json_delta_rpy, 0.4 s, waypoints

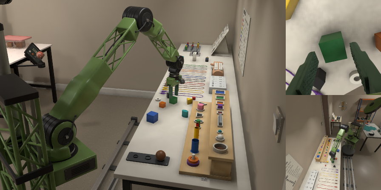R 944 163 48, 0 0 -100, -98 -20 0, 55. Base. Camera -374 -1150 826, 58 72 -38, 78 -63 0

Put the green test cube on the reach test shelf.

{"arm": {"position": {"x": 0.2, "y": 0.3, "z": -29.3}, "rotation": {"roll": 0.0, "pitch": -0.1, "yaw": 0.2}}}
